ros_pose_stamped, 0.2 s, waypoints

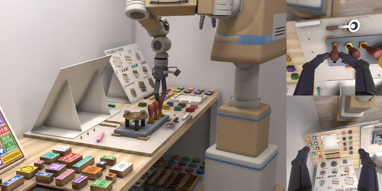R 287 -196 401, 0 0 -100, 0 100 0, 126, tips 0 -74 146, 0 74 147. L 296 226 110, 0 0 -100, -17 99 0, 21, tips 0 20 145, 0 -18 146. Base. Camera -598 1701 540, 54 -81 -23, -83 -56 1
right_pose: {position: {x: 0.2868, y: -0.1959, z: 0.4007}, orientation: {x: -0.001, y: -1.000, z: 0.000, w: 0.001}}
right_gripper: {position: 0.1261}
right_thumb: {thumb_x: 0.0000, thumb_y: -0.0744, thumb_z: 0.1461}
right_index: {index_x: 0.0000, index_y: 0.0736, index_z: 0.1467}
left_pose: {position: {x: 0.2955, y: 0.2261, z: 0.1096}, orientation: {x: -0.084, y: 0.996, z: -0.002, w: 0.001}}
left_gripper: {position: 0.0210}
left_thumb: {thumb_x: 0.0000, thumb_y: 0.0198, thumb_z: 0.1451}
left_index: {index_x: 0.0000, index_y: -0.0178, index_z: 0.1458}
base: {forward: 0.0000, left: 0.0000, turn_left: 0.000}

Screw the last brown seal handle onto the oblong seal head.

right_pose: {position: {x: 0.2866, y: -0.1958, z: 0.4009}, orientation: {x: -0.001, y: -1.000, z: 0.000, w: 0.001}}
left_pose: {position: {x: 0.2950, y: 0.2264, z: 0.1088}, orientation: {x: 0.185, y: 0.983, z: -0.003, w: -0.001}}
left_gripper: {position: 0.0064}
left_thumb: {thumb_x: 0.0000, thumb_y: 0.0060, thumb_z: 0.1398}
left_index: {index_x: 0.0000, index_y: 0.0019, index_z: 0.1374}
base: {forward: 0.0000, left: -0.0002, turn_left: 0.000}
